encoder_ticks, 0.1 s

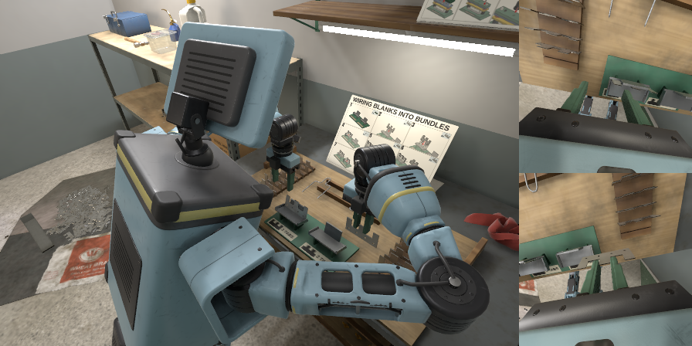R joints 118 51 -81 117 -79 101 -119, 422 -223 173, -5 0 -100, 12 -99 0, 19. L joints 119 32 -87 116 100 -93 92, 396 96 140, -7 -1 -100, 11 -99 0, 62. Torso joints 430. Base. Camera -71 -578 800, 39 70 -60, 83 -55 -10
3391,2623,1128,3383,1144,3195,697,19,3397,2407,1054,3371,3185,994,3091,62,430,0,0,2048

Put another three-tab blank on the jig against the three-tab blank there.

3394,2536,1124,3378,1155,3187,781,0,3398,2458,1050,3398,3176,996,3066,77,431,0,0,2048
